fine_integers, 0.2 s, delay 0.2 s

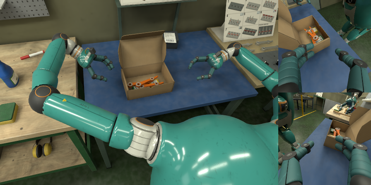R 486 -49 983, -39 86 -33, 83 48 29, 57, tips 0 -37 146, 12 36 147, -12 36 147. L 438 393 1013, -14 -77 -63, -95 27 -13, 56, tips 0 37 145, 12 -36 147, -12 -36 147. Base. Camera -160 256 1608, 63 -2 -78, 0 -100 3
48558,-4944,98258,-8259,-18573,-9619,5656,0,-3736,14576,1151,3618,14702,-1152,3642,14678,43776,39260,101326,13770,-19455,8050,5608,0,3719,14537,1151,-3611,14686,-1152,-3587,14678,0,0,0

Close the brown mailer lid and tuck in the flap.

50319,546,97966,-9199,-15399,-10758,5671,0,-3787,14566,1152,3632,14700,-1151,3661,14678,44719,41303,101787,15532,-15947,9070,5655,0,3711,14533,1151,-3620,14679,-1152,-3553,14674,21,-11,2
